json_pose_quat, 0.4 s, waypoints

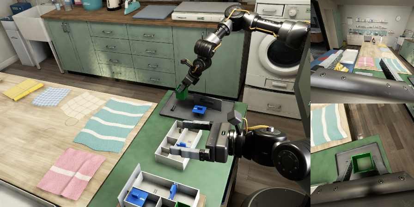R 661 -272 978, 56 -13 -82, -22 -98 0, 58. L 516 412 1300, 100 -6 -7, -7 -98 -19, 110. Base. Camera 407 858 1769, 28 -74 -61, -96 -27 -11
{"right": {"position": [0.661, -0.272, 0.978], "rotation": [0.033, 0.948, -0.105, 0.299], "gripper": 0.058}, "left": {"position": [0.516, 0.412, 1.300], "rotation": [0.043, -0.726, 0.090, -0.681], "gripper": 0.110}, "base": [0.000, 0.000, 0.000]}

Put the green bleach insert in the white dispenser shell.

{"right": {"position": [0.664, -0.148, 0.991], "rotation": [-0.039, 0.946, 0.117, 0.299], "gripper": 0.049}, "left": {"position": [0.516, 0.413, 1.300]}}
